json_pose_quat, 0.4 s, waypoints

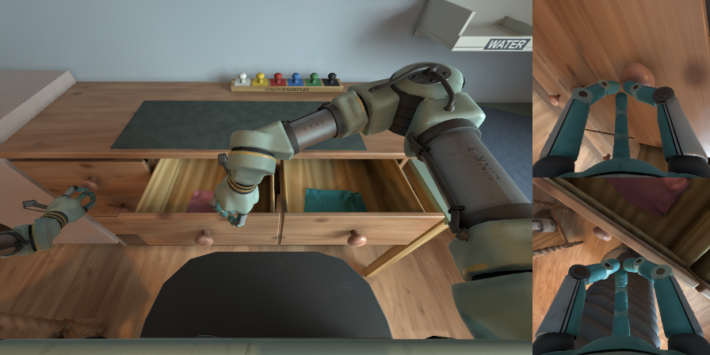R 365 96 883, 7 30 -95, 1 -95 -30, 7, tips 0 -11 146, 10 6 146, -10 5 146. L 537 667 723, 89 19 -41, 41 5 91, 7, tips 0 12 146, 10 -5 147, -10 -5 147. Base. Head 0 50. Camera 101 3 1350, 63 0 -77, 0 -100 0
{"right": {"position": [0.365, 0.096, 0.883], "rotation": [0.152, -0.988, 0.002, -0.033], "gripper": 0.007, "thumb": [0.000, -0.011, 0.146], "index": [0.010, 0.006, 0.146], "middle": [-0.010, 0.005, 0.146]}, "left": {"position": [0.537, 0.667, 0.723], "rotation": [0.334, 0.541, 0.642, 0.428], "gripper": 0.007, "thumb": [0.000, 0.012, 0.146], "index": [0.010, -0.005, 0.147], "middle": [-0.010, -0.005, 0.147]}, "base": [0.000, 0.000, 0.000], "head": [0.000, 0.880]}

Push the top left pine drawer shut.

{"right": {"thumb": [0.000, -0.011, 0.147], "index": [0.010, 0.006, 0.147], "middle": [-0.010, 0.006, 0.147]}, "left": {"position": [0.542, 0.668, 0.723], "rotation": [0.335, 0.540, 0.642, 0.429], "gripper": 0.012, "thumb": [0.000, 0.018, 0.149], "index": [0.010, -0.006, 0.147], "middle": [-0.011, -0.006, 0.147]}}
